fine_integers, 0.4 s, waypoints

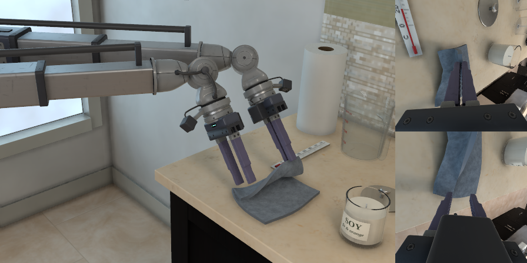R 839 -51 974, 42 -35 -84, 53 -66 53, 35. L 938 29 987, 45 -43 -78, 57 -54 62, 3. Camera 808 -930 1519, -7 89 -45, 100 8 1
83859,-5105,97379,24572,9025,3843,3500,93792,2858,98694,22999,9936,3459,261

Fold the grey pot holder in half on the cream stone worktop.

83854,-4367,97008,25147,8686,3982,3500,93785,2848,98737,22975,9927,3474,0
